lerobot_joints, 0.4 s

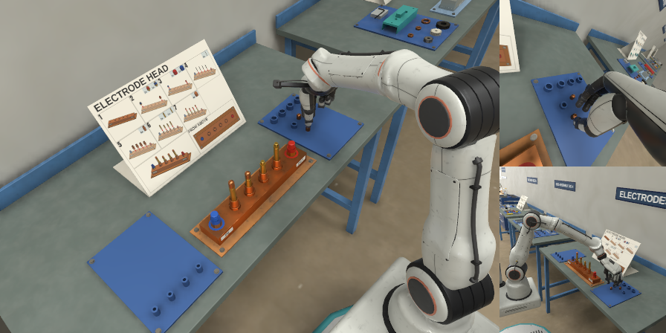R joints 20 13 104 -40 38 40, 640 -254 57, 0 1 -100, 67 -74 -1, 23, tips 21 44 177, 34 89 178, 9 89 178, -14 57 94, -31 55 84. Torso joints 408. Base. Camera 46 449 826, 54 -41 -73, -66 -75 -7
{"j1.pos": 20.0, "j2.pos": 13.5, "j3.pos": 104.0, "j4.pos": -39.9, "j5.pos": 37.9, "j6.pos": 39.9, "grip.pos": 17, "thumb_x.pos": 21.4, "thumb_y.pos": 44.1, "thumb_z.pos": 176.5, "index_x.pos": 34.0, "index_y.pos": 88.7, "index_z.pos": 178.1, "middle_x.pos": 9.2, "middle_y.pos": 88.9, "middle_z.pos": 178.0, "ring_x.pos": -13.8, "ring_y.pos": 56.8, "ring_z.pos": 93.5, "little_x.pos": -30.6, "little_y.pos": 55.4, "little_z.pos": 84.3, "t1.pos": 407.7, "forward.pos": 0.0, "left.pos": 0.0, "turn_left.pos": 0.0}

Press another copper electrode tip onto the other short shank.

{"j1.pos": 19.6, "j2.pos": 13.9, "j3.pos": 105.1, "j4.pos": -42.5, "j5.pos": 36.5, "j6.pos": 43.8, "grip.pos": 17, "thumb_x.pos": 20.8, "thumb_y.pos": 44.2, "thumb_z.pos": 176.5, "index_x.pos": 33.9, "index_y.pos": 89.1, "index_z.pos": 178.1, "middle_x.pos": 9.2, "middle_y.pos": 88.8, "middle_z.pos": 178.0, "ring_x.pos": -13.9, "ring_y.pos": 57.3, "ring_z.pos": 92.9, "little_x.pos": -30.4, "little_y.pos": 55.3, "little_z.pos": 84.3, "t1.pos": 407.8, "forward.pos": 0.1, "left.pos": -0.2, "turn_left.pos": 0.0}
